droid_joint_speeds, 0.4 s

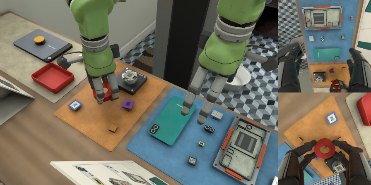R joints -13 -27 72 61 131 133 -83, 446 -115 57, 1 0 -100, -68 -73 0, 40, tips 19 -28 146, 18 28 146, -18 29 146, -18 -29 146. L joints -8 -33 84 65 110 160 -78, 429 151 143, 0 0 -100, 97 -26 0, 126, tips 18 74 147, 18 -74 147, -18 -74 147, -18 74 147. Torso joints 723. Camera 791 128 497, -63 -25 -74, -38 93 1

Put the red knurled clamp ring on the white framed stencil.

[-0.06, -0.24, 0.16, 0.06, 0.02, -0.03, -0.60, 0.80, 0.000, 0.000, 0.000, 0.000, 0.000, 0.000, 0.000, 0.000, 0.000, 0.000, 0.000, 0.000, 0.00, 0.00, 0.00, 0.00, 0.00, 0.00, 0.00, 0.00, 0.000, 0.000, 0.000, 0.000, 0.000, 0.000, 0.000, 0.000, 0.000, 0.000, 0.000, 0.000, 0.000]
